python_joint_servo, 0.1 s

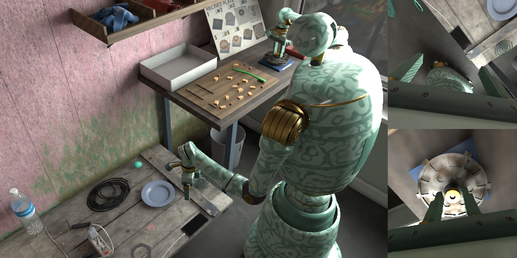R joints 73 77 -55 77 121 -115 -33, 478 -577 882, 0 1 -100, 94 -35 0, 36. L joints 14 6 4 102 54 -131 73, 422 292 630, 0 0 -100, 47 -88 0, 110. Torso joints 229. Base. Camera -139 991 1746, 46 -60 -66, -80 -61 0
right.servo_j([1.274, 1.342, -0.964, 1.349, 2.113, -2.007, -0.582])
right.gripper.move(0.036)
left.servo_j([0.246, 0.105, 0.067, 1.786, 0.937, -2.286, 1.276])
left.gripper.move(0.110)
torso.move(0.229)
base.move(0.000, 0.000, 0.000)

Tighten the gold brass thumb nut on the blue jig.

right.servo_j([1.260, 1.334, -0.939, 1.340, 2.114, -2.027, -1.040])
left.servo_j([0.247, 0.104, 0.067, 1.786, 0.937, -2.287, 1.277])
